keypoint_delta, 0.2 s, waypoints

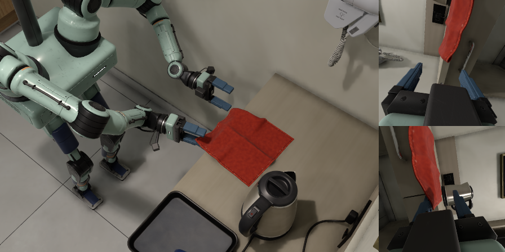R 45 1251 764, 92 0 -39, 0 -100 0, 54. L 143 1268 940, 81 0 -58, 0 100 0, 94. Camera 2010, 0 84 54, 100 0 0

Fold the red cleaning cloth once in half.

R492515502500464500501536500
